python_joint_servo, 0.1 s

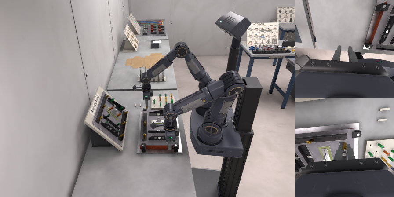R joints -26 42 -25 92 -5 51 3, 503 -148 989, 0 0 -100, 13 -99 0, 15. L joints -14 -5 -32 120 -26 60 1, 299 356 1074, 0 0 -100, 13 -99 0, 22. Torso joints 590. Base. Camera 255 1279 1966, 14 -83 -54, -99 -15 -3
right.servo_j([-0.461, 0.738, -0.429, 1.611, -0.084, 0.889, 0.052])
right.gripper.move(0.015)
left.servo_j([-0.240, -0.092, -0.566, 2.103, -0.447, 1.044, 0.014])
left.gripper.move(0.022)
torso.move(0.590)
base.move(0.000, 0.000, 0.000)

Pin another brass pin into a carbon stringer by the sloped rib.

right.servo_j([-0.474, 0.786, -0.414, 1.576, -0.072, 0.882, 0.081])
right.gripper.move(0.000)
